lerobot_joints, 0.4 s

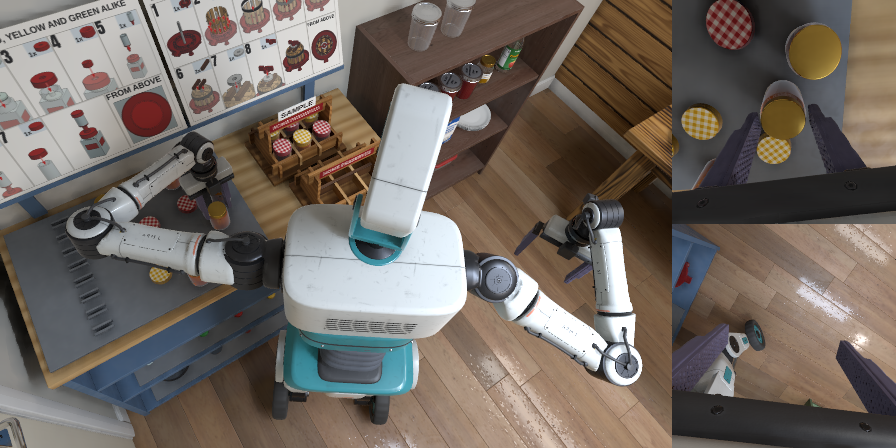R joints -60 56 83 132 -90 114 -140, 190 -484 1007, 0 0 -100, -50 -86 0, 128. L joints 72 86 -82 118 88 -84 72, 338 393 912, -5 -4 -100, 63 -77 0, 57. Torso joints 398. Base. Camera -311 116 2054, 48 -5 -88, 4 -100 8
{"right_j1.pos": -60.0, "right_j2.pos": 56.4, "right_j3.pos": 82.8, "right_j4.pos": 132.2, "right_j5.pos": -89.9, "right_j6.pos": 114.2, "right_j7.pos": -140.2, "right_grip.pos": 100, "left_j1.pos": 72.2, "left_j2.pos": 85.7, "left_j3.pos": -81.8, "left_j4.pos": 118.5, "left_j5.pos": 87.9, "left_j6.pos": -83.5, "left_j7.pos": 72.0, "left_grip.pos": 45, "t1.pos": 398.0, "forward.pos": 0.0, "left.pos": 0.0, "turn_left.pos": 0.0}

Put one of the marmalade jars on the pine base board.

{"right_j1.pos": -60.0, "right_j2.pos": 56.4, "right_j3.pos": 82.8, "right_j4.pos": 132.1, "right_j5.pos": -89.9, "right_j6.pos": 114.1, "right_j7.pos": -140.2, "right_grip.pos": 100, "left_j1.pos": 72.1, "left_j2.pos": 86.0, "left_j3.pos": -81.8, "left_j4.pos": 118.7, "left_j5.pos": 87.9, "left_j6.pos": -83.5, "left_j7.pos": 71.9, "left_grip.pos": 42, "t1.pos": 398.0, "forward.pos": 0.0, "left.pos": 0.0, "turn_left.pos": 0.0}
